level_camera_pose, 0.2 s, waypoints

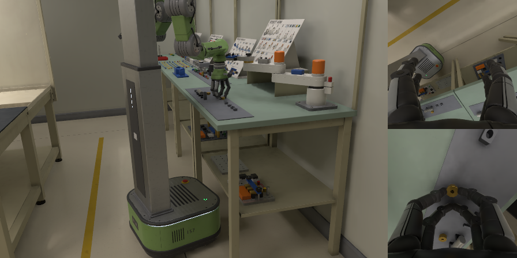R 124 395 1795, 0 100 0, -79 0 -62, 18, tips 19 -17 146, 18 17 146, -18 5 146, -18 -5 146. L -391 204 2209, 0 100 0, 27 0 96, 126, tips 18 74 147, 18 -74 147, -18 -74 147, -18 74 147. Base. Camera 1196, -1 30 95, 100 4 0
R531599699500600500421500438018t500500500i500500500m500500500r500500500 L402551802500600500527500596126t500500500i500500500m500500500r500500500 B500500500

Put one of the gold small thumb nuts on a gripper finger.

R531596699500600500422500438003t500514494i500480492m500479489r500521489
